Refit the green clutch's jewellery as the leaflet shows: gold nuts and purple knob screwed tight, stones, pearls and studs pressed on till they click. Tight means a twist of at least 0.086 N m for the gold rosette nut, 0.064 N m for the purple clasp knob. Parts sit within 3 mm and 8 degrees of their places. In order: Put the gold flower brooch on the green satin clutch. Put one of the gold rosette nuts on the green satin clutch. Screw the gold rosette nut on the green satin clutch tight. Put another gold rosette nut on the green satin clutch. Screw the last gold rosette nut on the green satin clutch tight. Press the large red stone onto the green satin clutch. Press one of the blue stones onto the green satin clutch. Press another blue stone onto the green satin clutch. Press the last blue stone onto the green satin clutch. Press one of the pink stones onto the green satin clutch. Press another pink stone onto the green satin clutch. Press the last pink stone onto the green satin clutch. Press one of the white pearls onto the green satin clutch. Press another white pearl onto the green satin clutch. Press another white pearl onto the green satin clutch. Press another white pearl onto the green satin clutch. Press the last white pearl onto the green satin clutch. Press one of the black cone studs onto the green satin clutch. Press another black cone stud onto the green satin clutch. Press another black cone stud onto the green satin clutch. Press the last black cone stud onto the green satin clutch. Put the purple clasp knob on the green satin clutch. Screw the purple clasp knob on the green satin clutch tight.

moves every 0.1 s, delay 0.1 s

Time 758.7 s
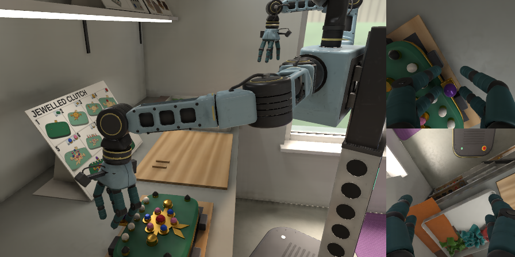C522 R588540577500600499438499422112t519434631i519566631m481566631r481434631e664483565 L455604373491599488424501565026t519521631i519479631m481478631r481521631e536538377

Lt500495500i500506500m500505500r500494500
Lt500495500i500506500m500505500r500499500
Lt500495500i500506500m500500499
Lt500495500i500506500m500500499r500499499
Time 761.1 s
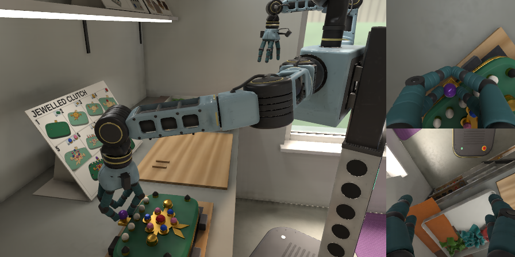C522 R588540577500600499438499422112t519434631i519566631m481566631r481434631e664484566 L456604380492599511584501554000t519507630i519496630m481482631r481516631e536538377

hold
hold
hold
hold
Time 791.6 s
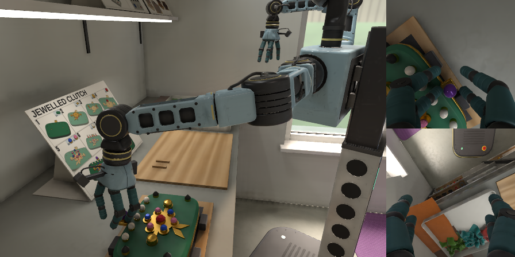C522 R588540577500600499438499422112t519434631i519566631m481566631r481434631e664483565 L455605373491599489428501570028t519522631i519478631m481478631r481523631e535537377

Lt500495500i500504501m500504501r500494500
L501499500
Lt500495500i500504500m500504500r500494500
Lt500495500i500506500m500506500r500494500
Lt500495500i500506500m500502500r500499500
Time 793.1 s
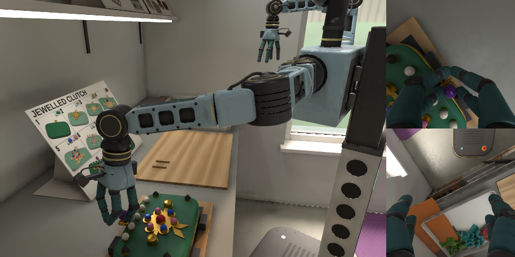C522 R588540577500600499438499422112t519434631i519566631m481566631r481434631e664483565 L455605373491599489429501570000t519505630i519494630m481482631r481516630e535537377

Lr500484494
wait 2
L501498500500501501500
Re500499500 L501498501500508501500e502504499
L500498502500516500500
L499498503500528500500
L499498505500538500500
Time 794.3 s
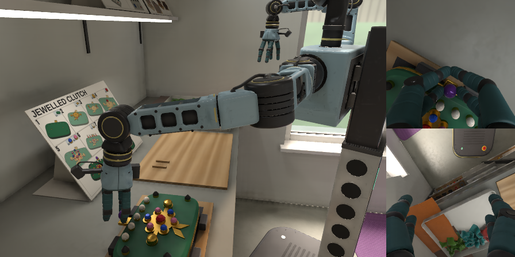C522 R588540577500600499438499422112t519434631i519566631m481566631r481434631e664483566 L453605375486599495473501596000t519505630i519494630m481483631r481516631e537538377

L502498507501549500500e501502500
L503498506500549500500e500503500
L504498506500549500500e499503501
L505498506500549500500e498502501
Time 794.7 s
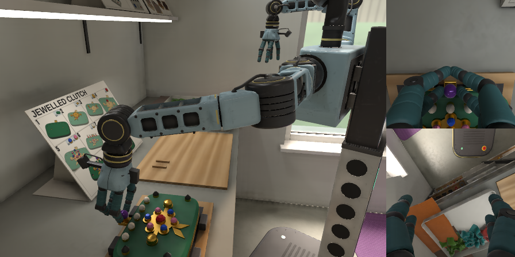C522 R588540577500600499438499422112t519434631i519566631m481566631r481434631e664484565 L454605378486599503528501596000t519505630i519494630m481483631r481516631e537538376

L506498506500549500500e497502502
L506498505500547500500
L506498504500541500500
L505499503500532500500
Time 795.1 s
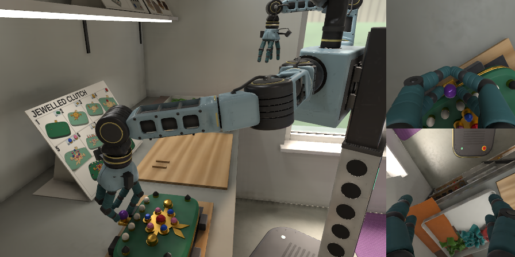C522 R588540577500600499438499422112t519434631i519566631m481566631r481434631e664484565 L455605380490599510573501568000t519505630i519494630m481483631r481516631e536539377

L503499501500521500500
hold
L502498500
hold
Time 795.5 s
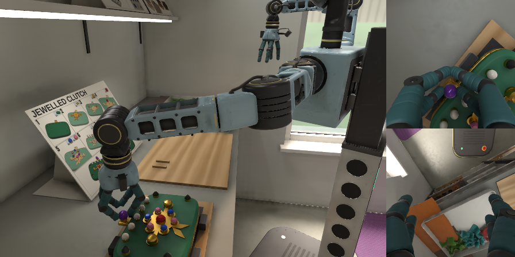C522 R588540577500600499438499422112t519434631i519566631m481566631r481434631e664484565 L456605380493599513590501544000t519505630i519494630m481483631r481516631e535539377

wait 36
Lt500493497i500512494m500515494r500485494
Lt500500499i500504497m500510496r500491496
Lt500511501i500491500m500500499r500500499
Lt500516501i500484501m500496500r500505500
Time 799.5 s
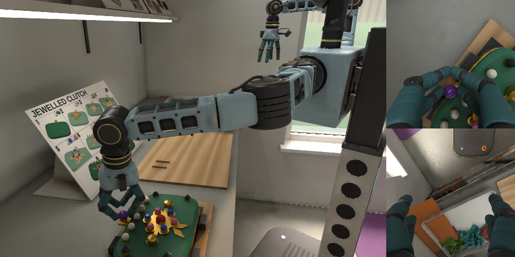C522 R588540577500600499438499422112t519434631i519566631m481566631r481434631e664484565 L456605380493599513590500543000t519507630i519494630m481483631r481517631e535539377

Lm500495500r500506500
hold
Lm500498500
Lr500501500
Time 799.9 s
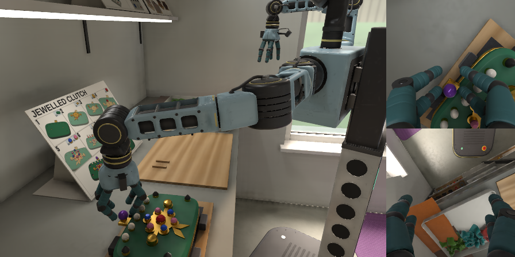C522 R588540577500600499438499422112t519434631i519566631m481566631r481434631e664484565 L456604380493599513590501543027t519522631i519479631m481478631r481522631e535539377

L500499500500497500500
L500499500500488500500
L498499499500475500500
L497500497500458500500
L496500494500446500500
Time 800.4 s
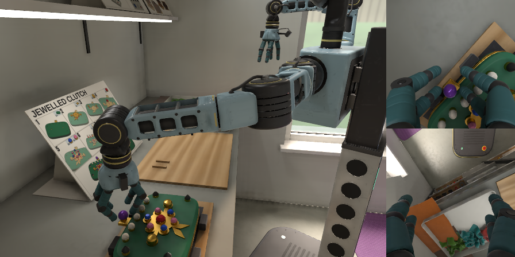C522 R588540577500600499438499422112t519434631i519566631m481566631r481434631e664484565 L456605380492599512585500552027t519522631i519478631m481478631r481523631e535539377

Re500499500 L496499493500438501500e504501497
L497498492500435501500
L498498491500434501500
L500499491500434500500
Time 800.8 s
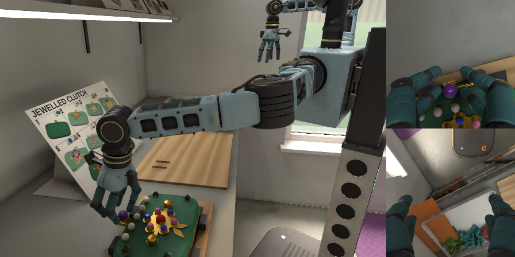C522 R588540577500600499438499422112t519434631i519566631m481566631r481434631e664484565 L454605378487599505537500593027t519522631i519478631m481478631r481523631e537538376

L502499491500434500500
L503498492500437500500
L504498493499446500500
L504498496499459500500
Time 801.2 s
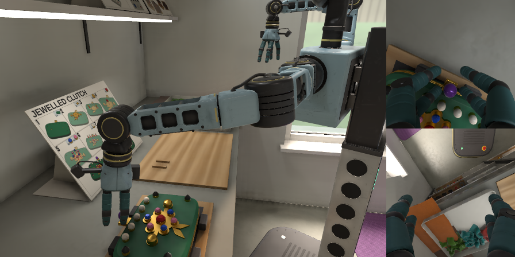C522 R588540577500600499438499422112t519434631i519566631m481566631r481434631e664484565 L454605375487599495465500594027t519522631i519478631m481478631r481523631e536537377

L503499497499476500500
Re500499500 Le500504500
hold
hold
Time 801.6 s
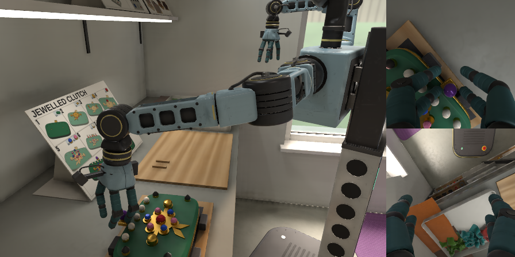C522 R588540577500600499438499422112t519434631i519566631m481566631r481434631e664484565 L454604373490599490434501575027t519522631i519478631m481478631r481523631e536537377

hold
hold
Lt500498500i500502500m500502500r500498500
Lt500496500i500505500m500505500r500496500
Lr500496500
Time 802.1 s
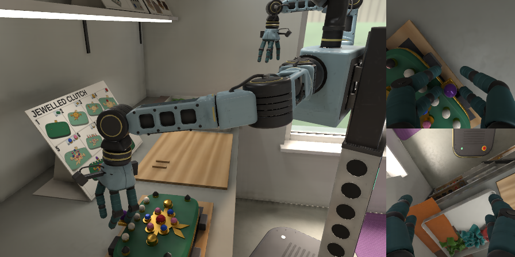C522 R588540577500600499438499422112t519434631i519566631m481566631r481434631e664484565 L454604373490599490434501575026t519521631i519479631m481478631r481522631e536538377

Lt500496500i500505500m500505500r500496500
Lt500496500i500505500m500505500r500496500
Lt500496500i500505500m500499500r500496500
Lt500496500i500505500m500499500r500501500
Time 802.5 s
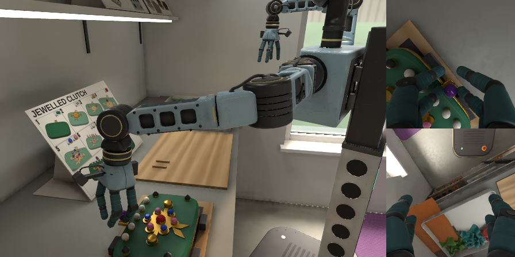C522 R588540577500600499438499422112t519434631i519566631m481566631r481434631e664484565 L455604373490599490434501575014t519516631i519485631m481482631r481518631e536538377

Lt500496500i500505500r500501500
L501500500t500496500i500505500
Lt500496500i500505500
Lt500496500i500505500
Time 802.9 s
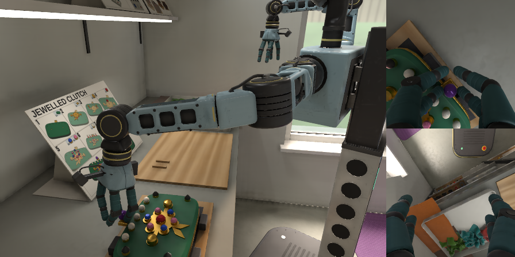C522 R588540577500600499438499422112t519434631i519566631m481566631r481434631e664484565 L454605373490599490434501575004t519511631i519491631m481481631r481519631e536538377

Lt500496500i500505500
Lt500496500
Lt500499500i500502499m500503499r500498500
Lt500495498i500509496m500510497r500491497
Lt500490495i500516492m500518494r500483494
Lt500486493i500523487m500524490r500477490
Lt500486493
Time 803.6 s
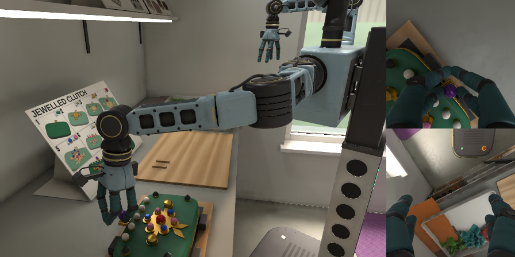C522 R588540577500600499438499422112t519434631i519566631m481566631r481434631e664484565 L454605373490599490434501575000t519506631i519496631m481484631r481516631e536538377

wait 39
L501498501500504501500
L500498502500512501500
L499498503500523500500
L499498504500533500500
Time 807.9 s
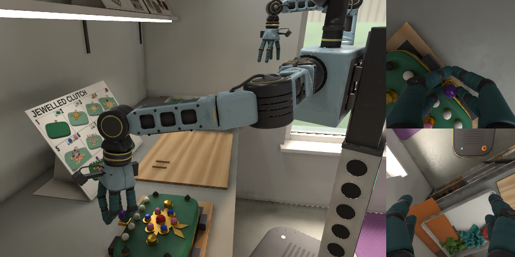C522 R588540577500600499438499422112t519434631i519566631m481566631r481434631e664484565 L454605374489599490439501580000t519506630i519496631m481484631r481516631e536538377

L499498506500540500500
L499498507501544500500
L500498507501545500500
L501498507500545500500
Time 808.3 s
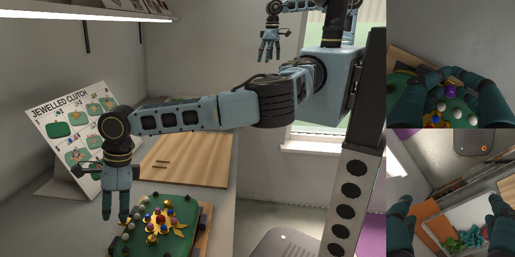C522 R588540577500600499438499422112t519434631i519566631m481566631r481434631e664484565 L453605375486599496479501598000t519506630i519496631m481484631r481516631e537538377

L502498507500545501500
Re500499500 L503498507500545500500e500503500
L503498506500545500500e499504501
L504498506500545500500
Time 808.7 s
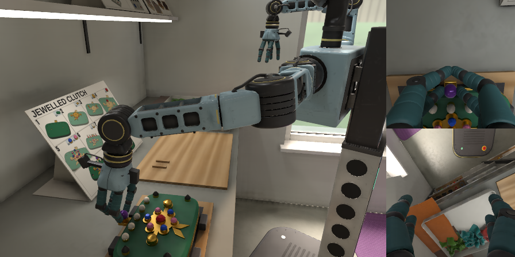C522 R588540577500600499438499422112t519434631i519566631m481566631r481434631e664484565 L454605378486599503529501596000t519506630i519496631m481484631r481516631e537538376

L505499505500545500500
L506498505500545500500
L505498504500540500500r500478490
L505498503500533500500
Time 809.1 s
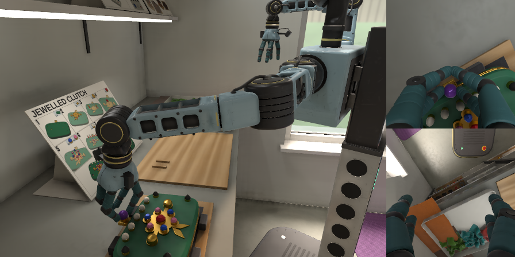C522 R588540577500600499438499422112t519434631i519566631m481566631r481434631e664483565 L455605379489599510572501570000t519506630i519496631m481484631r481516631e536539377

L504498501500522500500
L503499501500512500500
hold
L501498500
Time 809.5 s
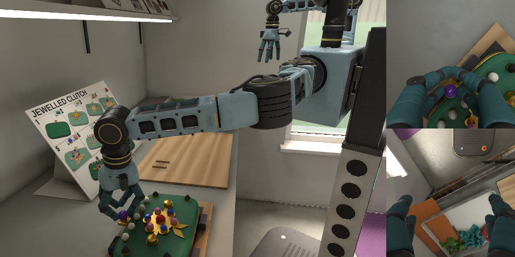C522 R588540577500600499438499422112t519434631i519566631m481566631r481434631e664483565 L456605380492599512587501550000t519506630i519496631m481484631r481516631e536538377

L501498500
hold
L501498500500500500500
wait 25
Lt500491495i500516490m500519492r500482492
Lt500502499i500501497m500508497r500492497
Lt500512501i500486500m500497500r500503500
Lt500514501i500483501m500495500r500505500
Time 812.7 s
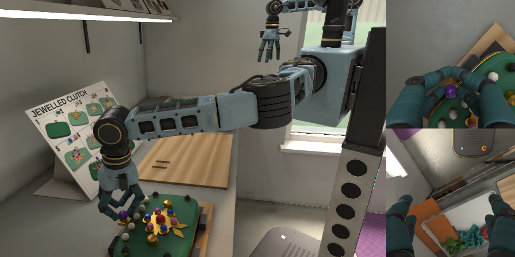C522 R588540577500600499438499422112t519434631i519566631m481566631r481434631e664483565 L455605380492599512587501550000t519508630i519495630m481483631r481517631e535538377

Lm500495500r500505500
hold
hold
Lr500500501
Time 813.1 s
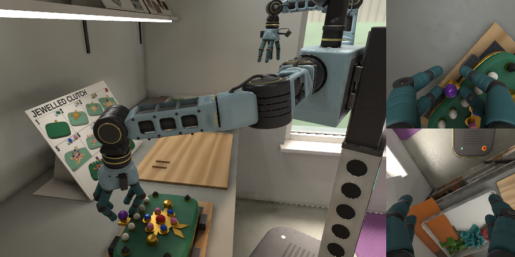C522 R588540577500600499438499422112t519434631i519566631m481566631r481434631e664483565 L455604380492599512587501550026t519521631i519479631m481478631r481522631e535538377

L501500500500492500500r500499500
L500500499500481500500
L498499497500463500500
Re500499500 L497499495500447500500e504501498
L496499493500435500500m500501500e504501498
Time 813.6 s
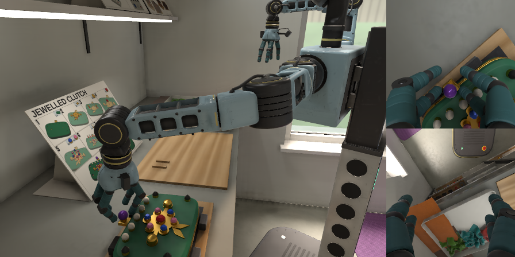C522 R588540577500600499438499422112t519434631i519566631m481566631r481434631e664483565 L455605380490599511577501564026t519521631i519479631m481478631r481521631e536538377

L497499491500429500500e503501499
L498499490500427500500e501500499
L500499490500427501500
L502499492499435501500
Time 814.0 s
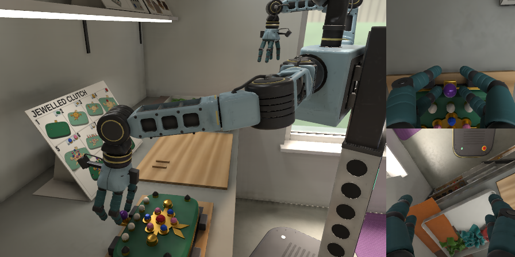C522 R588540577500600499438499422112t519434631i519566631m481566631r481434631e664483565 L454605377486599501513500599026t519521631i519479631m481479631r481521631e537538377

L503498493499446501500
L503498495500464500500
hold
L502499499500492500500
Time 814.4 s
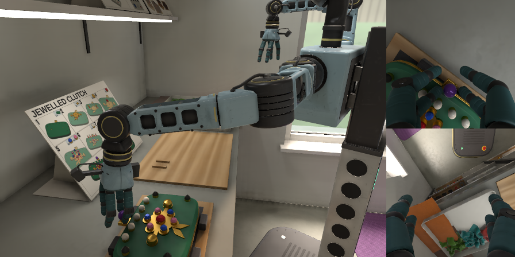C522 R588540577500600499438499422112t519434631i519566631m481566631r481434631e664483565 L454605374488599492450501587026t519521631i519479631m481479631r481521631e536538377

hold
hold
hold
Lt500495500i500506500m500505500r500495500
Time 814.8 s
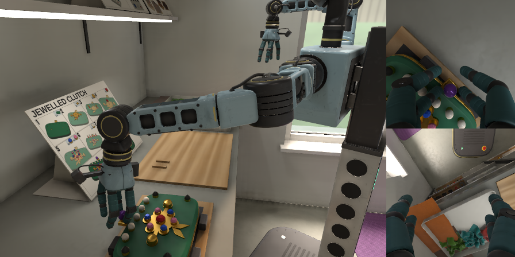C522 R588540577500600499438499422112t519434631i519566631m481566631r481434631e664483565 L454605374488599491444501583026t519521631i519479631m481479631r481521631e536538377

L501499500
Lt500495500m500505500r500495500
Lt500495500i500506500m500501500r500495500
Lt500495500i500506500m500500499r500501500
Lt500495500i500506500r500501500
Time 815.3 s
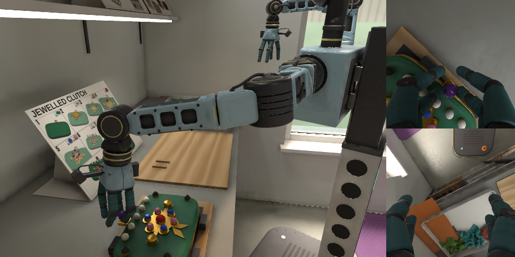C522 R588540577500600499438499422112t519434631i519566631m481566631r481434631e664483565 L454605374488599491444501583014t519515631i519485631m481482631r481517631e536538377

Lt500495500i500506500
Lt500495500i500506500m500500501
Lt500495500i500506500m500499501
L501499500t500499499i500502499m500501500r500497499
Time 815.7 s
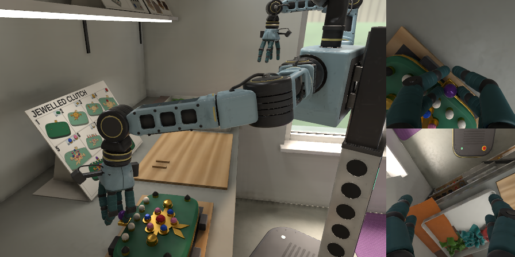C522 R588540577500600499438499422112t519434631i519566631m481566631r481434631e664483565 L454605374489599491444501583001t519509631i519492631m481481631r481518631e536538377

Lt500493497i500511495m500512496r500487496
Lt500486493i500521488m500523490r500476490
Lt500479488i500530480m500532483r500468482
hold
Lt500481489r500469483
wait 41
L501499500500502500500
L501499501500509500500
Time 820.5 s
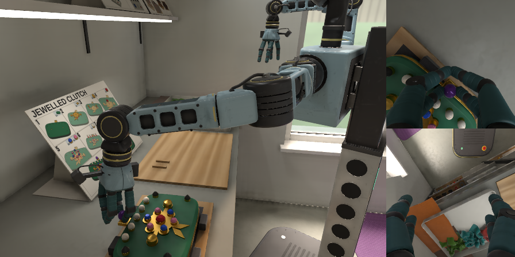C522 R588540577500600499438499422112t519434631i519566631m481566631r481434631e664483565 L454605374488599491444501583000t519505630i519495631m481483631r481515631e536538377

L500498502500517500500
L500499504500528500500
L500499505500535500500
L500499506500541500500
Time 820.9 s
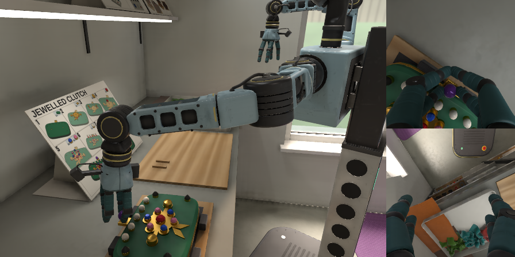C522 R588540577500600499438499422112t519434631i519566631m481566631r481434631e664483565 L454605375487599494462501593000t519505630i519495631m481483631r481515631e536538377

Re500499500 L501499506500543500500e502503499
L502499506500543500500e502504499
L503499506500543501500
L503499505500543500500
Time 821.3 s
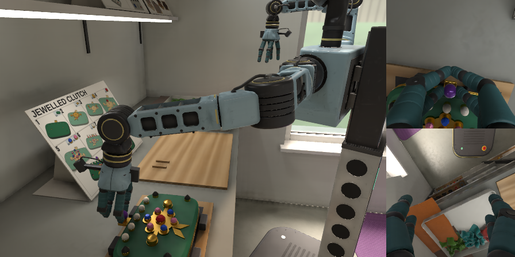C522 R588540577500600499438499422112t519434631i519566631m481566631r481434631e664483565 L453605377486599500509501600000t519505630i519495631m481483631r481515631e537538377

L504499505500542500500
L504499504500536500500
L503499503501527500500
L502499502501516500500
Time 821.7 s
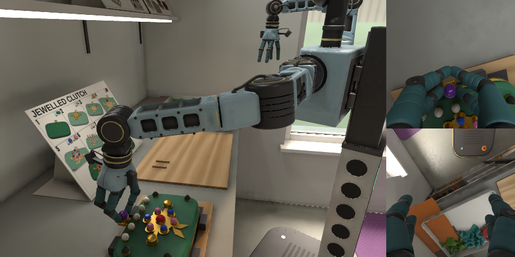C522 R588540578500600499438499422112t519434631i519566631m481566631r481434631e664483565 L454605378487599506551501586000t519505630i519495631m481483631r481515631e537538377

L502499501
hold
hold
hold
hold
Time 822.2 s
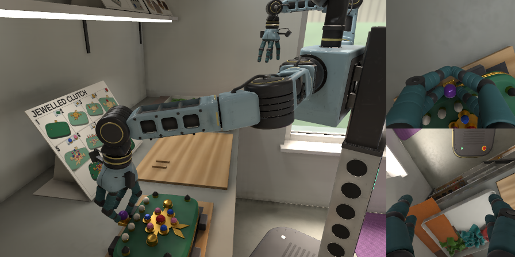C522 R588540577500600499438499422112t519434631i519566631m481566631r481434631e664483565 L454605379488599508559500581000t519505630i519495631m481483631r481515631e536538377

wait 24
L502499500500505500500
L502499501500510500500
L503499502500517500500
L503499502500521500500
L504499502500521500500
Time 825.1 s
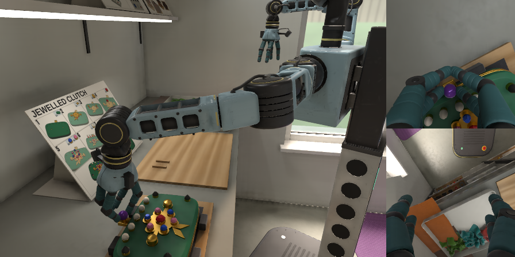C522 R588540577500600499438499422112t519434631i519566631m481566631r481434631e664483565 L455605379489599509566500575000t519505630i519495631m481483631r481515631e536538377

L503499502500518500500
L503499501500512500500
hold
hold
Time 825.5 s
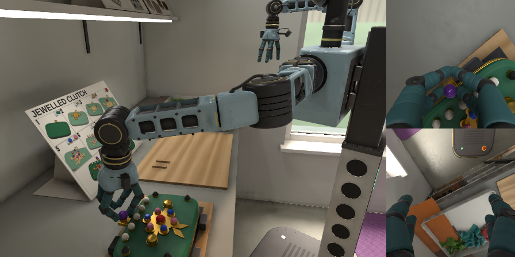C522 R588540577500600499438499422112t519434631i519566631m481566631r481434631e664483565 L455605380491599511580500560000t519505630i519495631m481483631r481515631e536538377

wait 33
Lt500488493i500520487m500524489r500476488
Lt500503498i500501496m500509496r500492496
Lt500514501i500486500m500497500r500504500
Lt500515501i500483501m500495500r500507500
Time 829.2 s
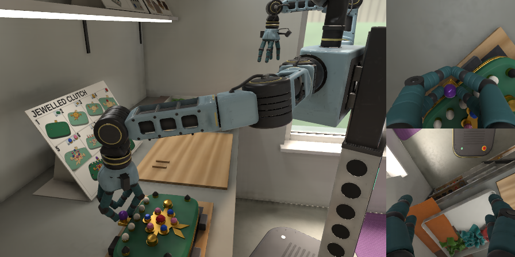C522 R588540577500600499438499422112t519434631i519566631m481566631r481434631e664483565 L455605380492599512581500558000t519508629i519495629m481483631r481516631e536538377

Lt500512502r500507501
Lm500497501
Lm500499500r500501500
L501499500500499501500
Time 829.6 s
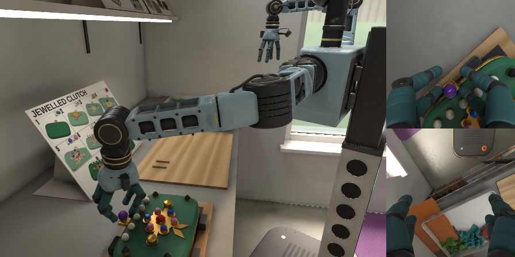C522 R588540577500600499438499422112t519434631i519566631m481566631r481434631e664483565 L455605380492599512581500558026t519521631i519479631m481478631r481521631e536538377

L500499500500490501500
L499499498500479500500
Re500499500 L498499497500463500500e503502499
L497499495500449500500e503502498
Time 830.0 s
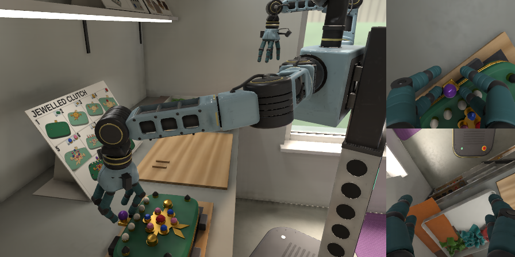C522 R588540577500600499438499422112t519434631i519566631m481566631r481434631e664483565 L455605379490599510573500568027t519522631i519478631m481478631r481522631e536538377

L497499493499439500500e503501498
L498499491499435500500e501499499
L499498491500433500500e500499500
L501498491500434501500
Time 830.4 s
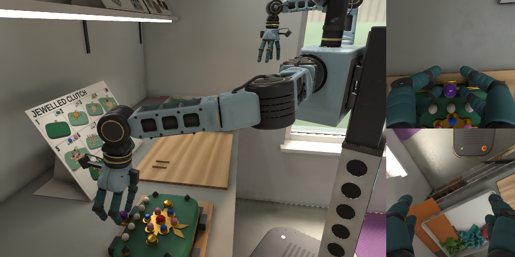C522 R588540577500600499438499422112t519434631i519566631m481566631r481434631e664483565 L454605377486599502516501599027t519522631i519478631m481478631r481522631e537538376

L502499492500442501500
L503499494499454501500
L502499497499471500500
L502499499500485500500
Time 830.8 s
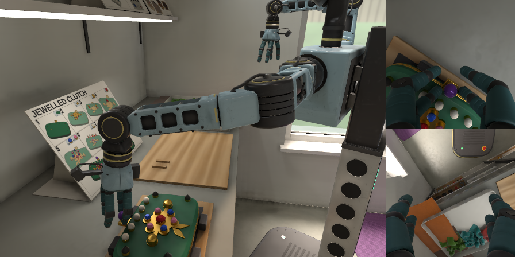C522 R588540577500600499438499422112t519434631i519566631m481566631r481434631e664483565 L454605374487599493455500589027t519522631i519478631m481478631r481522631e536538377

hold
hold
hold
Lt500495500i500505500m500504500r500496500
hold
